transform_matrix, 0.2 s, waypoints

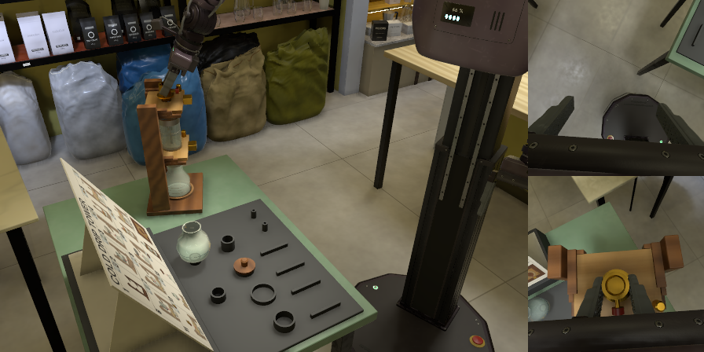R 387 -673 346, 35 -36 -86, -71 -70 1, 32. L 254 198 255, 34 -1 -94, 0 -100 1, 110. Base. Camera 1144 289 866, -64 -53 -56, -63 77 0
right matrix: 0.610 -0.710 0.352 0.387 -0.611 -0.705 -0.361 -0.673 0.505 0.005 -0.863 0.346; gripper: 0.032
left matrix: 0.940 -0.004 0.342 0.254 -0.001 -1.000 -0.007 0.198 0.342 0.006 -0.940 0.255; gripper: 0.110
base: 0.000 0.000 0.000

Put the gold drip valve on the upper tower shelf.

right matrix: 0.610 -0.709 0.352 0.387 -0.611 -0.705 -0.361 -0.673 0.505 0.005 -0.863 0.339; gripper: 0.000
left matrix: 0.940 -0.004 0.342 0.255 -0.001 -1.000 -0.007 0.199 0.342 0.007 -0.940 0.255
base: -0.001 0.000 0.000
